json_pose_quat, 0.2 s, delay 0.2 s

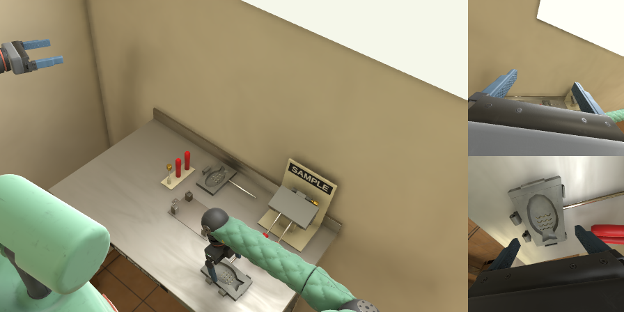R 575 -78 72, -2 -32 -95, 100 -9 1, 110. L 532 589 632, 94 -33 -7, -33 -94 10, 110. Camera -49 -414 1348, 60 35 -72, 59 -80 10
{"right": {"position": [0.575, -0.078, 0.072], "rotation": [0.113, 0.728, 0.666, -0.116], "gripper": 0.110}, "left": {"position": [0.532, 0.589, 0.632], "rotation": [0.149, 0.727, -0.089, 0.665], "gripper": 0.110}}

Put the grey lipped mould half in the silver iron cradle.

{"right": {"position": [0.573, -0.077, 0.065], "rotation": [0.116, 0.724, 0.668, -0.125]}, "left": {"position": [0.530, 0.587, 0.634], "rotation": [0.148, 0.726, -0.089, 0.665]}}
